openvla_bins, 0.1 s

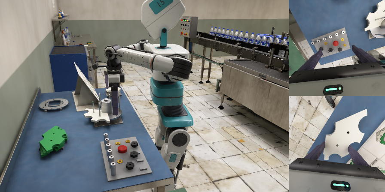R -270 -89 1903, -1 93 37, -71 26 -66, 97. L -137 48 1074, -1 93 37, -10 -37 92, 128. Base. Camera 699, 1 -93 -37

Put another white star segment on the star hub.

130 125 105 128 150 137 174 128 128 128 128 128 128 255 128 128 128
